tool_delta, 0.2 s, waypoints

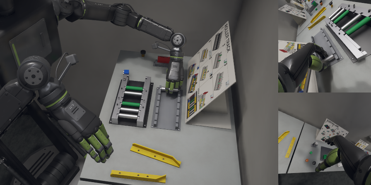R -119 618 459, 0 100 0, 88 0 -47, 96, tips 15 -12 123, 21 106 124, 4 106 125, -13 107 122, -28 104 102. L 152 966 1025, 0 100 1, 15 -1 99, 15, tips 15 -32 124, 24 -62 125, 6 -62 125, -10 -40 66, -22 -40 59. Base. Camera 991, 1 70 72, 100 -1 0

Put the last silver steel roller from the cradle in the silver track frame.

R500500500500500500500 L500501499500501499485t501488496i499508498m499508497r500500497l501500498 B500500500
